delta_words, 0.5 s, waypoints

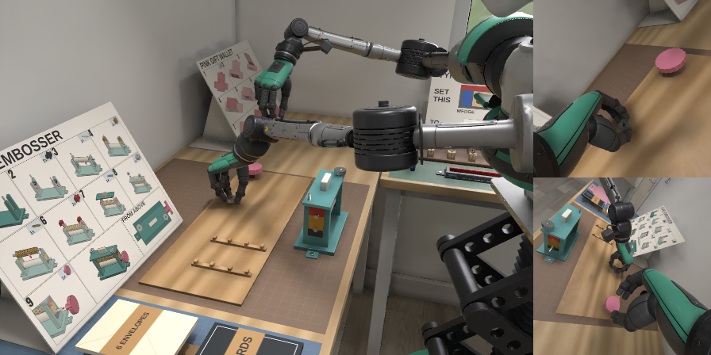R 28 382 1203, 0 100 -1, -58 -1 -81, 28, tips 15 25 124, 23 69 126, 6 68 126, -10 40 66, -21 39 60. L -78 528 1032, 0 100 0, 79 0 -62, 17, tips 16 -31 124, 25 -63 125, 5 -63 125, -10 -40 59, -21 -40 54. Base. Camera 1295, 0 42 91, 100 -1 0

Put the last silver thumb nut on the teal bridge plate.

R right 0 close 1t499499500i500500500m500500500r500500499l500500500 L right 30 up 78 near 32 ccw 11 close 15t501481493i497510497m500510496r500499497l500499498
